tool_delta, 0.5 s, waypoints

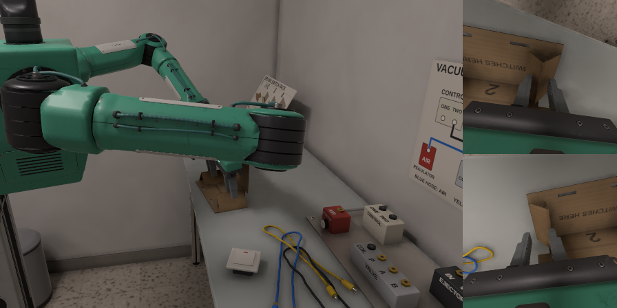R 4 481 932, 13 99 6, -35 -1 94, 29. L -62 496 1109, 17 98 6, -34 0 94, 27. Base. Camera 541, 0 36 93, 100 -1 0

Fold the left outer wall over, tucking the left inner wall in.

R501499509501500500501 L501507513500501500491 B500500500
